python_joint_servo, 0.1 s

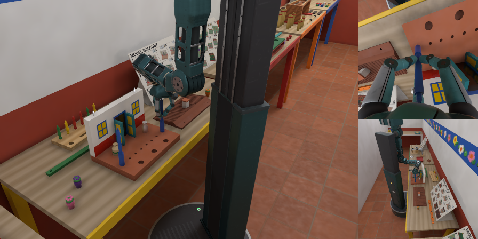R joints 70 -6 99 -36 -111 -68, 104 -236 122, 1 0 -100, 98 -18 1, 6, tips 0 -12 151, 10 6 152, -10 6 152. Torso joints 842. Base. Camera 424 821 774, -30 -79 -53, -94 35 0
arm.servo_j([1.225, -0.098, 1.727, -0.625, -1.945, -1.185])
arm.gripper.move(0.006)
arm.move_thumb(0.000, -0.012, 0.151)
arm.move_index(0.010, 0.006, 0.152)
arm.move_middle(-0.010, 0.006, 0.152)
torso.move(0.842)
base.move(0.000, 0.000, 0.000)

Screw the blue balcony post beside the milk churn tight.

arm.servo_j([1.225, -0.098, 1.734, -0.626, -1.950, -1.189])
arm.gripper.move(0.000)
arm.move_thumb(0.000, -0.013, 0.151)
arm.move_index(0.009, 0.006, 0.152)
arm.move_middle(-0.009, 0.006, 0.152)
